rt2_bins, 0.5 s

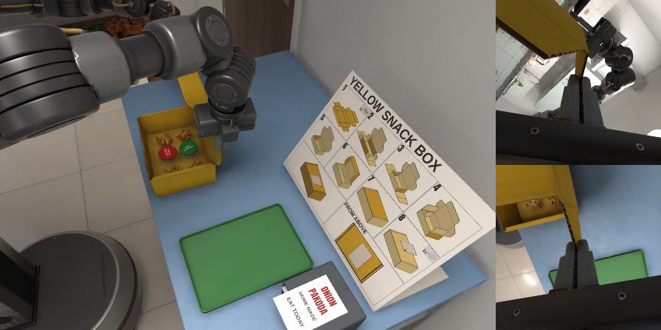R 644 -161 987, -8 24 -97, 100 0 -8, 2. L 611 100 1041, 0 -100 0, 51 0 86, 2. Base. Camera 543 -664 1528, 20 61 -77, 95 -31 0

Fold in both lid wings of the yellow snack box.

0 128 128 128 128 128 128 255 124 128 119 128 64 128 253 128 128 128
